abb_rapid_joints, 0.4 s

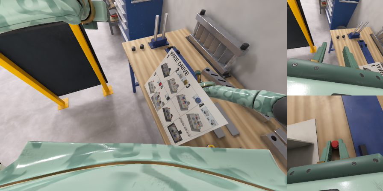R joints 54 40 -96 70 29 -18 -120, 556 -253 16, 62 25 -74, 38 -92 0, 19. L joints 94 46 -86 118 68 -94 -76, 564 180 430, 82 0 -57, 0 -100 0, 46. Torso joints 440. Base. Camera 102 2 660, 50 2 -87, 3 -100 0
T_ROB_R: MoveAbsJ [54.3,40.2,-95.9,69.7,28.6,-17.8,-119.9], vmax, fine, tool0;
T_ROB_R: g_MoveTo 18.9;
T_ROB_L: MoveAbsJ [94.0,45.6,-85.5,117.9,67.9,-93.6,-75.8], vmax, fine, tool0;
T_ROB_L: g_MoveTo 45.6;
Set_torso [439.7];
Set_base [0.0,0.0,0.0];

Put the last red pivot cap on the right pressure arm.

T_ROB_R: MoveAbsJ [61.8,51.5,-97.3,87.5,35.7,-29.1,-115.9], vmax, fine, tool0;
T_ROB_R: g_MoveTo 0.0;
T_ROB_L: MoveAbsJ [94.0,45.6,-85.5,117.9,67.9,-93.7,-75.8], vmax, fine, tool0;
